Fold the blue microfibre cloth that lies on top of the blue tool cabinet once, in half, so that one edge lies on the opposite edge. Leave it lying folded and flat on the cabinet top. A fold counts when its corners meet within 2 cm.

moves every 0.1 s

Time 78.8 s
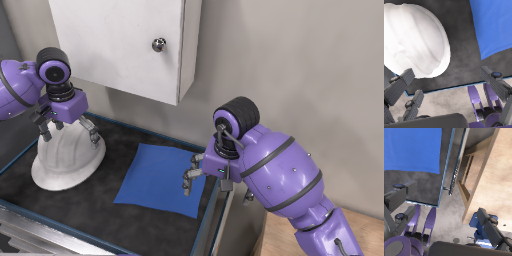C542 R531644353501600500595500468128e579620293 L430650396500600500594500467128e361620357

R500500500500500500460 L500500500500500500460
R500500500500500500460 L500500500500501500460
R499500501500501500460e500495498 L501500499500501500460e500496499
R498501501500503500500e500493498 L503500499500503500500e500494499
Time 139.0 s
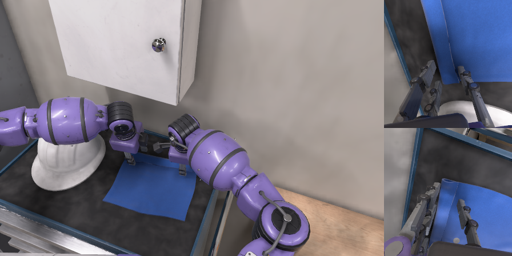C542 R512683408506595532485533407046e558627320 L467684417505595532484532407046e385624368

R502499509503500499500e499497500 L502499508503500499500
R503498510503500500500 L502499509503500500500
R502497510504500500500 L502497510504500500500
R502497509504500499500 L501497510504500499500
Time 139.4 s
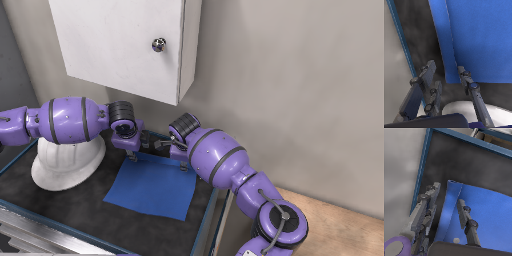C542 R513683412507593537485537408046e557627320 L468683421505593537484537408046e386624369

R501493509504500499500 L502493510504500499500
R501491508503500499500 L502491508503500499500
R501489505 L502489504502500499500
R501487501 L500486501
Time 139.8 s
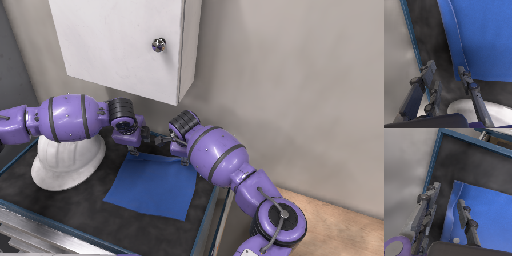C542 R513679416508591540485541410046e556625321 L469680424506591541484541410046e386623369

R499486498 L499485498499500500500
R499487495498500501500 L499486495498500501500
R498489492496500501500 L499489493497500501500
R498491490495500501500 L499492490495500501500
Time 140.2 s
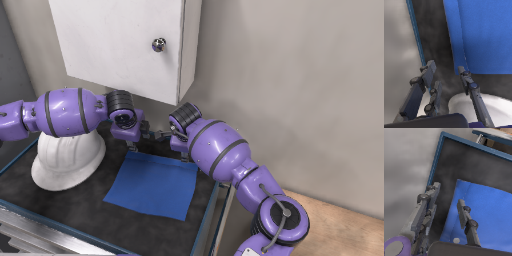C542 R513673414507592538485538409046e556622321 L468674422506592538484539409046e386621368

R497494488495500501500 L498495488494500501500
R497497487494500501500 L498497487494500501500e501493500
R497500486494500501500 L498500486494500501500
R498501485494500501500 L498502486494500502500
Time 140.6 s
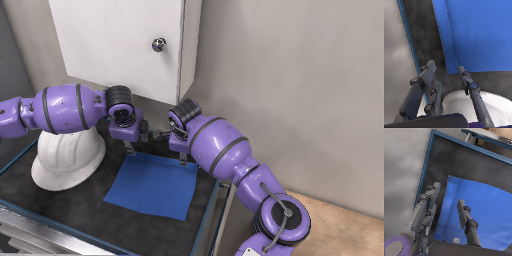C542 R512672408506595530485530406046e557622320 L468672416505595530484530406046e386619368

R498502486494500501500 L498503486494500502500
R498504487493500501500 L498504486494500501500
R497505487494500501500 L497504488494500501500
R497505488494500501500 L497504489494500501500
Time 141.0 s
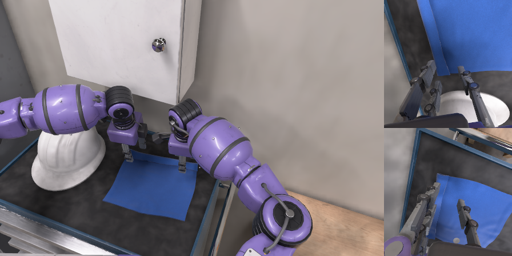C542 R511673402504598521484521404046e557622320 L467674410503598521483521404046e386619368

R498505489495500501500e500499500 L498504489495500501500
R499504490495500501500e500497499 L498504490495500501500
R499503491495500501500 L498503491495500501500
R498503492496500501500 L498503492496500501500
